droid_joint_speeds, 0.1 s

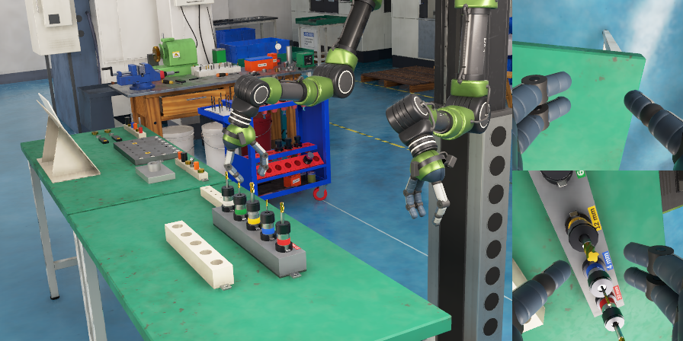R joints -18 28 73 -14 -78 -150, 629 -54 219, -22 5 -98, -95 21 22, 44, tips 0 -31 146, 12 30 147, -12 30 147. L joints 24 -1 108 -36 -89 -120, 424 443 205, 0 0 -100, 1 100 0, 44, tips 0 31 145, 12 -30 147, -12 -30 147. Torso joints 844. Base. Camera 1397 1587 781, -41 -86 -29, -89 45 -6

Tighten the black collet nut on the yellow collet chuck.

[0.00, -0.02, -0.47, -0.03, 0.48, 0.08, 0.65, 0.000, 0.000, 0.000, 0.000, 0.000, 0.000, 0.000, 0.000, 0.000, 0.00, 0.00, -0.01, 0.00, 0.00, 0.00, 0.65, 0.000, 0.000, 0.000, 0.000, 0.000, 0.000, 0.000, 0.000, 0.000, 0.000, 0.000, 0.000, 0.00]
